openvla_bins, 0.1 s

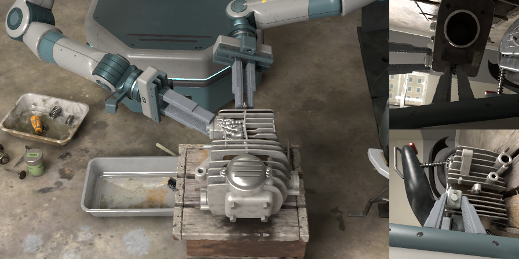R 28 -13 1286, 82 45 -35, 3 57 82, 34. L 107 -54 1306, -2 83 -56, 96 17 23, 13. Camera 1313, -3 -71 -70

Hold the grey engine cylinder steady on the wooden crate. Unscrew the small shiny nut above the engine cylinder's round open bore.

128 128 128 128 128 128 47 128 128 128 128 93 151 0
